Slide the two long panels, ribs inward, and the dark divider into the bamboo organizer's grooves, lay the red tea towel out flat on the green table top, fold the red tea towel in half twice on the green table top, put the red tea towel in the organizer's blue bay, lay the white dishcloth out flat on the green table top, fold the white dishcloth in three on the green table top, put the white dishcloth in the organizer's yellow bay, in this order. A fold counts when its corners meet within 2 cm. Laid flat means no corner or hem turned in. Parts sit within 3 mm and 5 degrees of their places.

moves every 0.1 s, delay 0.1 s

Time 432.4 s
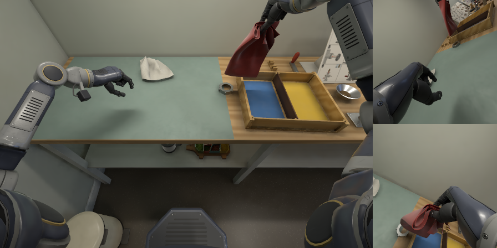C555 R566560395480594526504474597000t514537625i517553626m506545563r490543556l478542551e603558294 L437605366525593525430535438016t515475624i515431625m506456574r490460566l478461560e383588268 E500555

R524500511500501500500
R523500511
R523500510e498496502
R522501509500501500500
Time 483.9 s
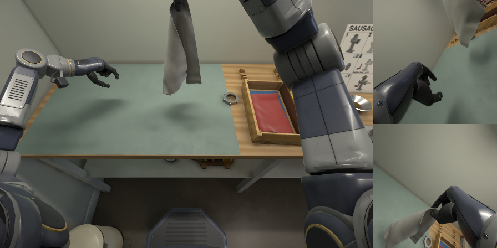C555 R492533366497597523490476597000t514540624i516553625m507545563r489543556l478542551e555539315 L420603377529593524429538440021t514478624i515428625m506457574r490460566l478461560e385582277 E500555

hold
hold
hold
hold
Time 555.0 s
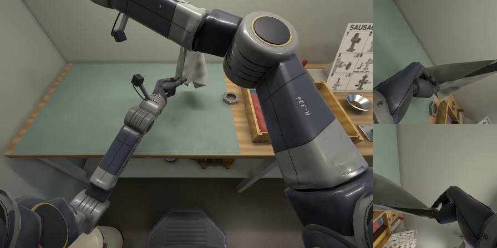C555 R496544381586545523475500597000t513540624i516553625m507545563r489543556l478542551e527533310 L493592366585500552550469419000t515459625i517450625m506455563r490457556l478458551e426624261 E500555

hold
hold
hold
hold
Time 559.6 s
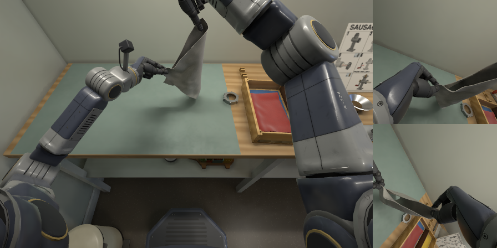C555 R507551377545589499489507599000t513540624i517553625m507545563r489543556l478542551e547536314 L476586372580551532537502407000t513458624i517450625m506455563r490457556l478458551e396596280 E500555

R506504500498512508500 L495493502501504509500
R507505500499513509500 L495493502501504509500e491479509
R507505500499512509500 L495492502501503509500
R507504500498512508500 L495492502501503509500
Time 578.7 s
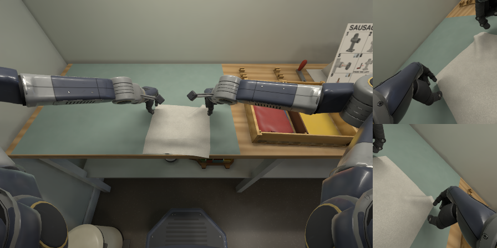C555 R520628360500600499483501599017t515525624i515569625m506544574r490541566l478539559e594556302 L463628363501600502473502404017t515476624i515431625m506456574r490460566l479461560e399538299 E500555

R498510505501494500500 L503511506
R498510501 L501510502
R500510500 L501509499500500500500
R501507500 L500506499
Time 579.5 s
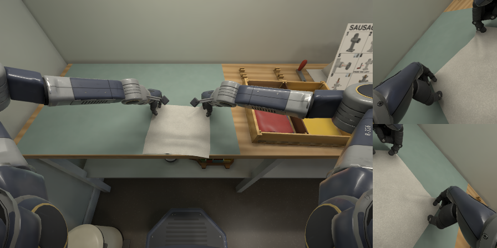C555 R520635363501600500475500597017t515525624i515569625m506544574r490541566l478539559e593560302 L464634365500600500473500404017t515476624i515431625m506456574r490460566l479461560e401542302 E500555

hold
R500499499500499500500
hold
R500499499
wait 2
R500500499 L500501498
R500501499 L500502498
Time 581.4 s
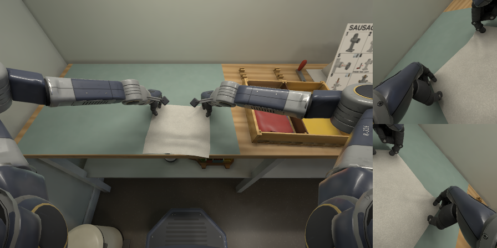C555 R520635365501600500474500597018t515523624i515569625m506544574r490541566l478539559e592561303 L464635366500600500473500404017t515476624i515432625m506456574r490460566l479461560e401543303 E500555

R499500510e495498504 L496502508
R500500510 L496502508
R501500510 L496502508i500496500
R500500510t500502500 L496502507i499496500
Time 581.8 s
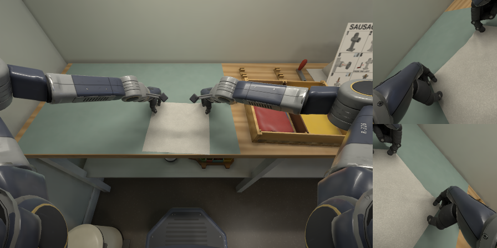C555 R519634369501600500474501597018t515523624i515569625m506544574r490541566l478539559e590560304 L462634370500600500473500404017t515476624i515432625m506456574r490460566l479461560e402542303 E500555

R500500510 L496502507t500499500
R500500509 L496501506
R500500506 L497501504
R500500504 L498502503
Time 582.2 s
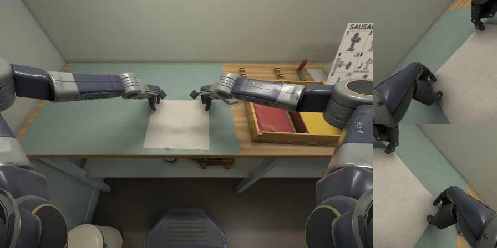C555 R520634373501600500474501597017t515524624i515569625m506544574r490541566l478539559e589560305 L461634373500600500473500404017t516476624i515430625m506456574r490460566l479461560e403543303 E500555

Lt499499501
hold
Li500498501
Lt499500500
hold
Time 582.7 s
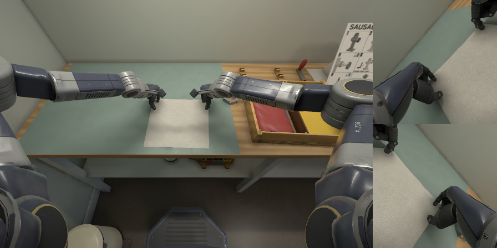C555 R519634374501600500474500597017t516525624i515569625m506544574r490541566l478539559e588560305 L461634374500600500473500404017t515475625i515429626m506456574r490460566l479461560e403543304 E500555

Li499500500
Rt499501500 Lt499500499i499500500e498507500
Lt498500499e490521496
Rt499500500 Li501500500e486533493
Re500502500 Le487538491
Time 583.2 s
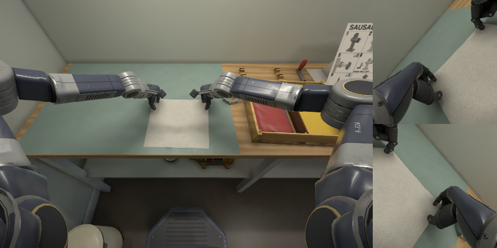C555 R519635374500600500474500597016t515525624i515569625m506544574r490541566l478539559e588561305 L461635374500600500473500404017t514475624i514430626m506456574r490460566l479461560e399551302 E500555

Lt500501500e490539491
Le494539491
Le497540490
Li499500500e500540490
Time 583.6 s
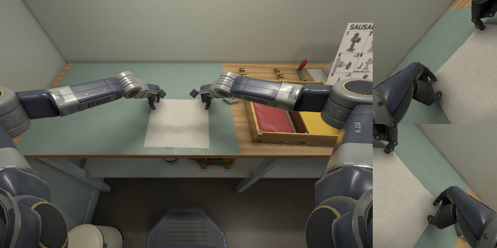C555 R519635374501600500474500597017t515525624i515569625m506544574r490541566l478539559e588561305 L461635374500600500473500404017t514476624i515430626m506456574r490460566l479461560e396567297 E500555

L500501498e503535491
R501497499 L500499498t501500500i500501500e503522494
R501494499t499499500 L499496498
R502489498t500499500 L498490497
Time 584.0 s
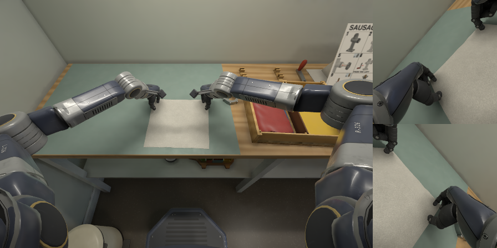C555 R520634374501600500474500597017t515525624i515569625m506544574r490541566l478539559e589560305 L461635373500600500473500404018t515476624i515430626m506456574r490460566l479461560e396576294 E500555

R504485496501500500500e505489498 L497484496
R506483493502500501500 L494483493502500500500
R508482490503500501500 L492482490503500499500
R510481488503500501500 L491481489503500499500
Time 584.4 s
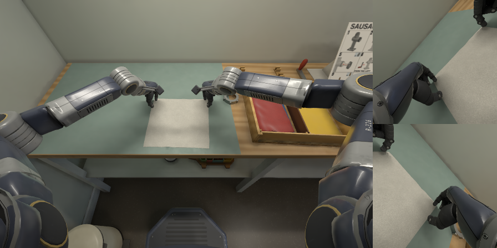C555 R522627372500600502474498597018t515524624i515569625m506544574r490541566l478539559e593555302 L459627371500600502473502404017t515476624i515431626m506456574r490460566l479461560e392574291 E500555

R511482487503500501500 L490482489503500499500
R511483488503500501500 L491483489503500499500
R510485489503500501500 L492484489503500499500
R508490491502500500500e509493492 L494488492
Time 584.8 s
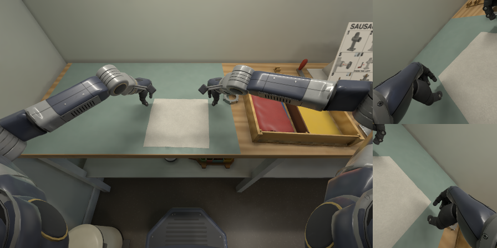C555 R527619367498600508474492596018t515524624i515569625m506544574r490541566l478539559e600552297 L454619367502600507473508404017t515476624i515431626m506456574r490460566l479461560e387573285 E500555

R505494494501500500500 L497493495501500500500
hold
hold
hold
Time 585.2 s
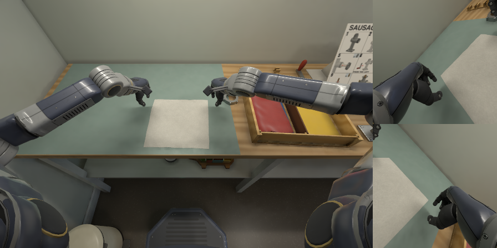C555 R528618366498600508474491596018t515524624i515569625m506544574r490541566l478539559e602551295 L453618366502600508473508404017t515476624i515431626m506456574r490460566l479461560e386573284 E500555

R500499499
B498502500
B488507500
L499499498 B475515500
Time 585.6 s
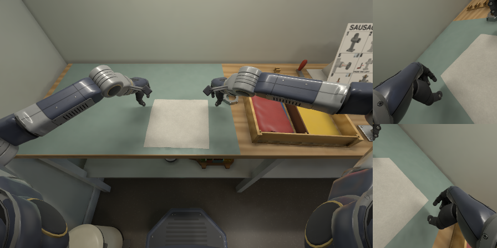C555 R528619365498600508474492596018t515524624i515569625m506544574r490541566l478539559e601551294 L453619365502600508473508404017t515476624i515431626m506456574r490460566l479461560e385572283 E500555

B466521500
B465522500
B472517500
B486508500
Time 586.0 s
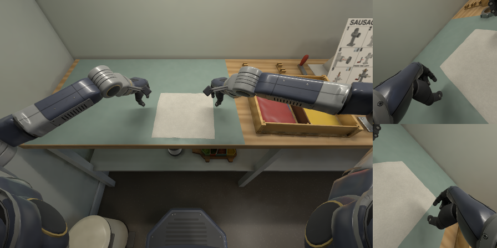C555 R528617366498600509474491596018t515524624i515569625m506544574r490541566l478539559e602551295 L453617366502600509473509404017t515476624i515431626m506456574r490460566l479461560e386573284 E500555

hold
hold
hold
hold
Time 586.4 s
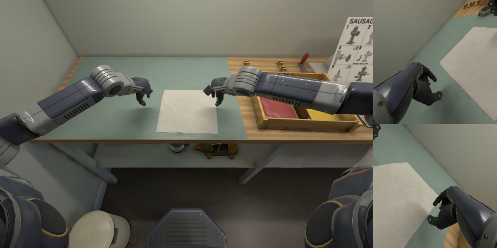C555 R528619365498600508475492596018t515524624i515569625m506544574r490541566l478539559e600551294 L453619365502600507473508404017t515476624i515431626m506456574r490460566l479461560e385573283 E500555

hold
hold
hold
hold
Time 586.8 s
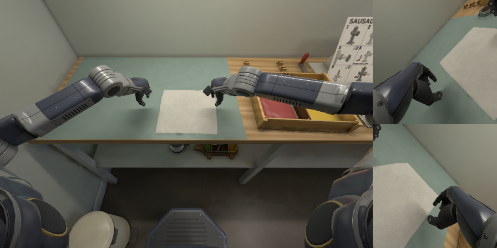C555 R528618366498600509474491596018t515524624i515569625m506544574r490541566l478539559e602551296 L453618366502600508473509404017t515476624i515431626m506456574r490460566l479461560e386573285 E500555

hold
R500501496 L503501496
R499503492499500500500 L506503492499500500500
R498507487498500499500 L511507489498500501500
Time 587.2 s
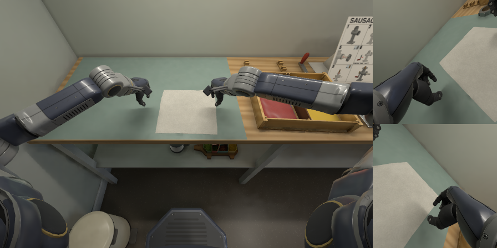C555 R528619365498600508474492596018t515524624i515569625m506544574r490541566l478539559e602552295 L454619365502600508473508404017t515476624i515431626m506456574r490460566l479461560e386573284 E500555

R497511484497500499500 L516511486498500501500
R497514483497500500500 L520513483497500501500
R497514482497500500500 L520513482497500501500
R497513481497500499500e499503501 L519511483497499501500e509504508
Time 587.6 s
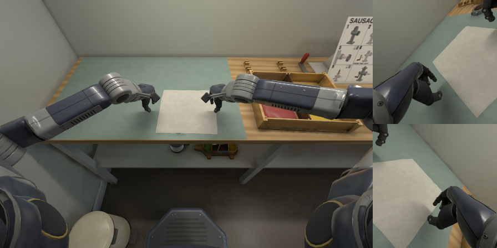C555 R527624358499600504474496597018t515524624i515569625m506544574r490541566l478539559e602555295 L461624358501600504473504404017t515476624i515431626m506456574r490460566l479461560e389577287 E500555

R497512482497500499500 L517511484497499501500
R496510485 L514510486498500500500
R496509488499500500500 L511510488
R497508490 L508509491
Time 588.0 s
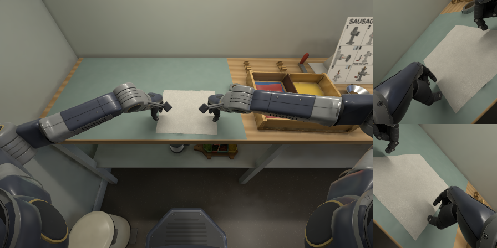C555 R525630351500600500474500597018t515524624i515569625m506544574r490541566l478539559e602558295 L468629352500600500474500403017t515476624i515431626m506456574r490460566l479461560e392580288 E500555

R498508492 L507508493
R499507495 L504507495
R499507497 L502506497
R500505499 L500505498
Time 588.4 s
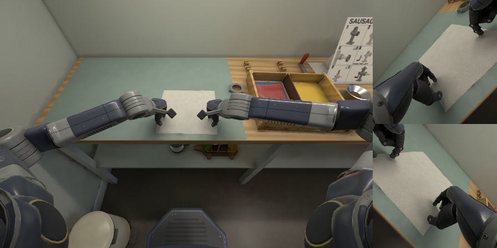C555 R524634349500600500474500597018t515524624i515569625m506544574r490541566l478539559e602561295 L471633350500600500474500403017t515476624i515431626m506456574r490460566l479461560e393582288 E500555

R500504499 L500505498
R500503499 L500503499
R500502499 L500502500
hold
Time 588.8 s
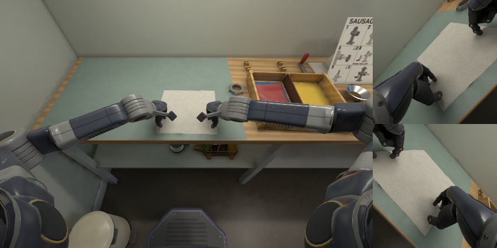C555 R524635349500600500474500597018t515524624i515569625m506544574r490541566l478539559e602562294 L471635350500600500474500403017t515476624i515431626m506456574r490460566l479461560e393583288 E500555

hold
hold
Rt501501500
hold
L499499499
R500500499
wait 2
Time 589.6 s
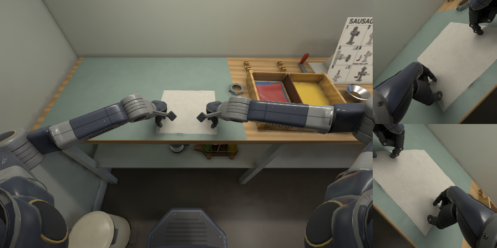C555 R524635349500600500474500597017t515524624i515569625m506544574r490541566l478539559e602562295 L470635350500600500474500403017t515476624i515431626m506456574r490460566l479461560e393583288 E500555

R500500498 L500499498
R500500496 L500499495e499497502
R500500492e500499500 L501499491
R500500489t500499500 L501499489
R500500488 L501500488
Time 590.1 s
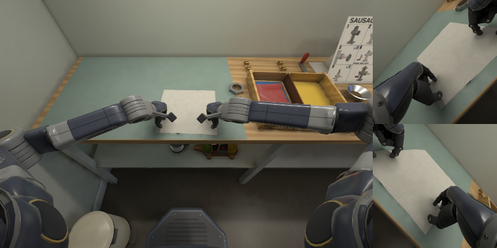C555 R524635346500600500474500597016t515526624i515569625m506544574r490541566l478539559e603561294 L471634347500600500474500403017t515476624i515431626m506456574r490460566l479461560e392582287 E500555

R500501488t500498500 L501500487
R501501488 L501500487
R501500488 L501500487
R501500488t500497501 L501500487
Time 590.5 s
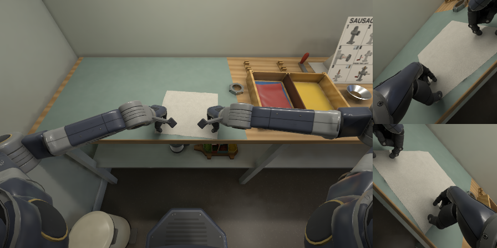C555 R525635341500600500474500597016t515526624i515569625m506544574r490541566l478539559e604562292 L471635341500600500474500403017t515476624i515431626m506456574r490460566l479461560e391584285 E500555

R501500488 L501499487
R501500489t500497501 L501499487
R500500490e501499499 L501500488
R500500492 L501500491
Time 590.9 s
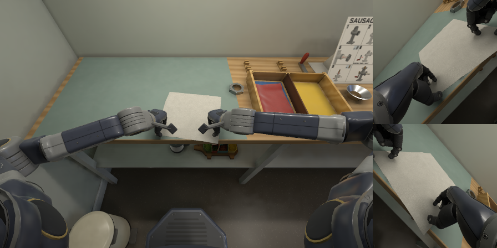C555 R525635337500600500474500597017t515524625i515569625m506544574r490541566l478539559e605563291 L471635336500600500474500403017t515476624i515431626m506456574r490460566l479461560e390585283 E500555

R501501494t500498500 L500500494
R501501496
hold
L500499499
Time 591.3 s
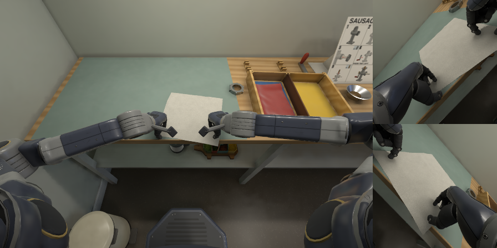C555 R525635335500600500474500597017t515525624i515569625m506544574r490541566l478539559e606563290 L471635335500600500474500403017t515476624i515431626m506456574r490460566l479461560e390586282 E500555

hold
R500500499t499496500i500501500 Lt500501500i500499500
R500499499501500500500 L500498499501501500500
R500497499502499500500t500493500i500505500 L499496498502501500500t500504500i500496500
R501492498503498501500t500494500i500504500 L499493497503501499500
R501489497505498501500i500505500 L499490496504502499500t500503500i500496500e494495495
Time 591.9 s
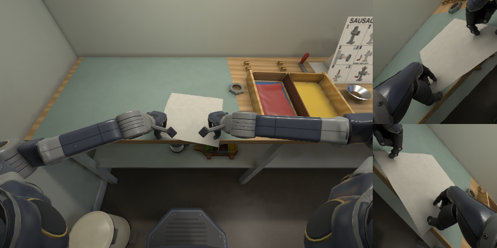C555 R525634335499600501473498596024t515519624i515572625m506544574r490541566l478539559e607562289 L471634335500600502473502404021t515478624i515428626m506456574r490460566l479461560e389585281 E500555

R501489495507497502500t500497500i500505500 L498489495507504498500t500506500i500494500
R501490493508495503500 L498490493509505497500t500503500i500497500
R502491491510495504500t501494500i500507500 L497492491510505496500t500509500i500492500
R503493489512494505500t501497500i500504500 L497493490511506495500t500503500i500497500
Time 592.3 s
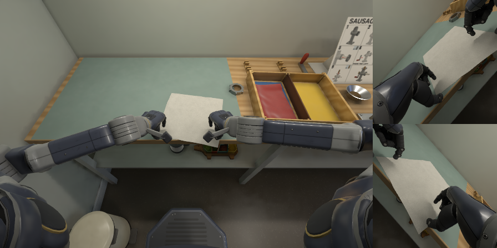C555 R526630334495599512468487594030t515516624i515578625m506544574r490541566l478539559e612565282 L471630333505599513467514406028t515483624i515423626m506456574r490460566l479461560e384586273 E500555

R503493488512493505500t500491500i500509500 L498494489512506495500t500510500i500490500
R502493488512494505500t500497500i500503500e514515466 L498494488512506495500t500503500i499497500
R501495488512494505500t500490500i500510500 L498495489512507495500t500510500i499490500
R500497488512493505500t500497500i500503500 L500496489512507495500t500504500i500497500
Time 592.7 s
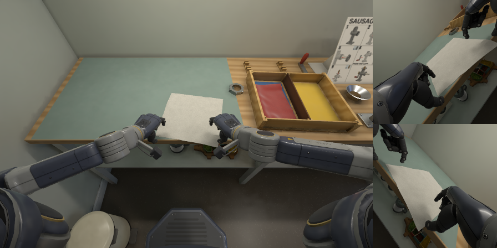C555 R526627330486594530461467586041t515509624i515585625m506544574r490541566l478539559e618572266 L470626329514594530461533414040t515491624i515415626m506456574r490460566l479461560e380589257 E500555

R497500488512493506500t500491500i500509500 L503500489512506494500t500510500i500491499
R495503488511494507500t500496500i500503500 L505504488511506493500t500505500i500496499
R494507489511494507500t500492500i500507500 L506507488511507493500t500508500i500492500
R494509491511494506500i500505500 L506509489510506494500
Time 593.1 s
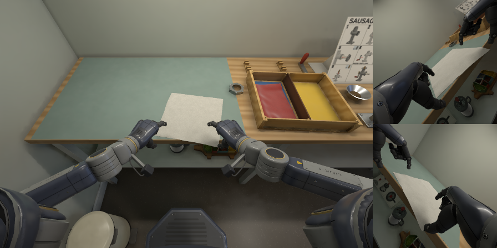C555 R524627325472585545457447573055t515499624i515595626m506544574r490541566l478539559e617587244 L472627325528584546456554428055t515501624i515405625m506456574r490460566l479461560e382596237 E500555

R495511494507496503500 L504511492506504496500
R497513496 L502513496
R499515499 L501514499
R500515500 L500514500500500500500
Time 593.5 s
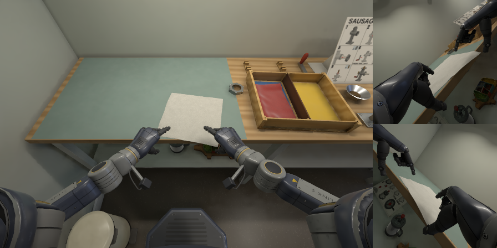C555 R522632324469581550456441568061t515495624i515599626m506544574r490541566l478539559e611596233 L474632323532581549456559432060t515504624i515402626m506456574r490460566l479461560e388601229 E500555

R500510499 L499511500
R500505499 L500506499
R500503499
L500500499
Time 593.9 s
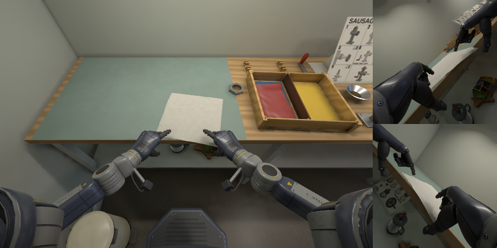C555 R522636324468581549456441568061t515495624i515599626m506544574r490541566l478539559e609598231 L474636323532581550456559432060t515504624i515402626m506456574r490460566l479461560e390603227 E500555

hold
hold
R500501501t500499500i500501500
R500503502t500496500i500504499
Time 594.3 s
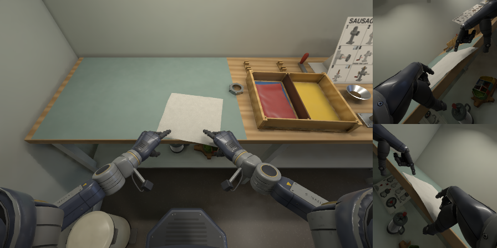C555 R522637324468581549456441568062t515495624i515600625m506544574r490541566l478539559e608599231 L474636323532581549456559432060t515504624i515402626m506456574r490460566l479461560e390603227 E500555

R499507504
R498510506t500496499i500503499
R498511507t500497499i500503499
R499510508
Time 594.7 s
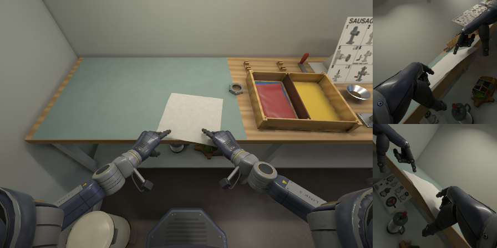C555 R521641327468581549456441568068t515490624i515603624m506544574r490541566l478539559e606602232 L474636323532581549456559432060t515504624i515402626m506456574r490460566l479461560e390603227 E500555

R499506508
R500502509
R501500510
R501499509t500501501i500499501
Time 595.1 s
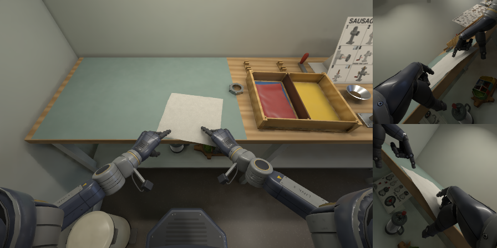C555 R521643331468581549456441568070t515489623i515605624m506544574r490541566l478539559e605603236 L474636323532581549456559432060t515504624i515402626m506456574r490460566l479461560e390603227 E500555

R502497506
R501495503t500504501i500496501
R500492501
R501490499t500505501i500497500
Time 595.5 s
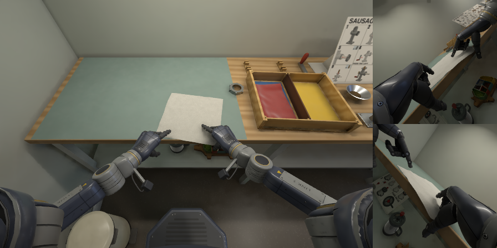C555 R521641333468581549456441568064t515492624i515598626m506544574r490541566l478539559e607602239 L474636323532581549456559432060t515504624i515402626m506456574r490460566l479461560e390603227 E500555

R502490498t500504500i500499499
R502491497t500508500i500497499
R503491497t500501500i500503499
R503492496t500508502i500494501m500499498r500500498l501501498
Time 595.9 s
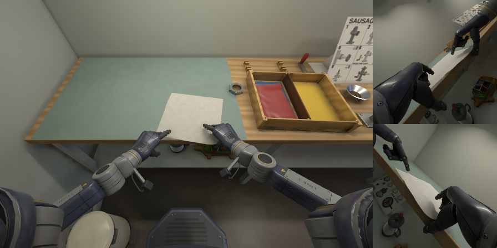C555 R523637333469581549456441568055t515499625i515594626m506544574r490541566l478539559e610598240 L474636323532581549456559432060t515504624i515402626m506456574r490460566l479461560e390603227 E500555

R503492496t500504500i500499499m500499500r500499500l501500500
R503492496t500507499i500493499
R503493496m500500501r500500501l500500501
R503494496t500505499i500492499e505492500
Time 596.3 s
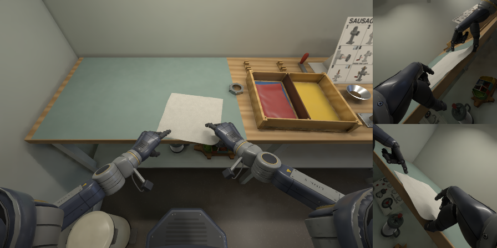C555 R524634331469581549456441568045t515505625i515588626m506543574r490540566l479539559e612595240 L474636323532581549456559432060t515504624i515402626m506456574r490460566l479461560e390603227 E500555

R501495497t500509500i500491500
R500497497m500500499r500500499
Rt500501500i500498500m500501500r500499500
Rt500502500i500499500r500500501
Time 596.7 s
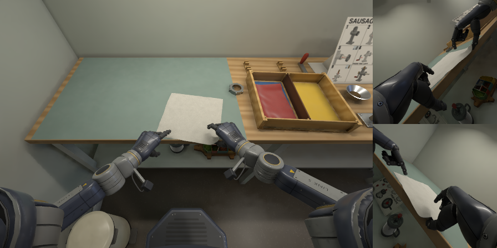C555 R524632330468581549456441568035t515512625i515580626m506544574r490540566l479539559e613594240 L474636323532581549456559432060t515504624i515402626m506456574r490460566l479461560e390603227 E500555

Rt501507499i501490499m500500499r500500499
Rt502518497i502480496m500500497r500500497l500500497
Rt500502500i500497500m500499500r500501500l500499500
Rt500494500i499510501m500500502r500500501l500500501
R500499500t499491501m500500502
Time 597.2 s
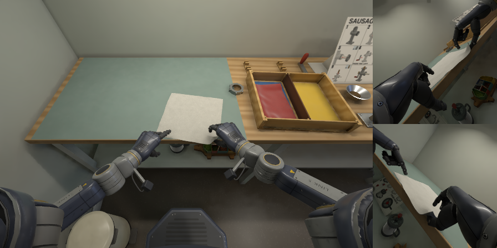C555 R524632330468581549456441568021t516520624i516569624m506543573r490540565l479539558e613594240 L474636323532581549456559432060t515504624i515402626m506456574r490460566l479461560e390603227 E500555

Rt499495500
Rt500499500
Rt500502500i500499500
hold
R501500498t500502500 L499500501499500500500t500501500i500499500
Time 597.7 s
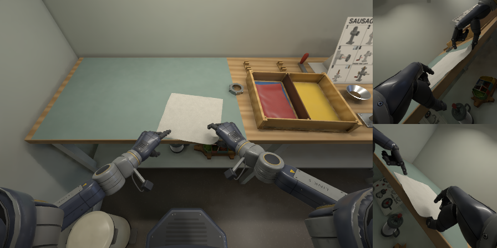C555 R524632330468581549456441568031t515515624i515579625m506544574r490540566l479539560e613594240 L474636323532581549456559432060t515504624i515402626m506456574r490460566l479461560e390603227 E500555

Rt500503500i500498500 L497500503498499501500
R501500497t501510499i501490499m500500498r500500499l500500499 L496499504498498502500t500501500i500499500
R501501496t500504500i500495500m500500501r500500501l500499500 L496498504498498502500
R502501496t500504500i500496500m500500501l500499500 L495499504497498502500t500501500i500499500
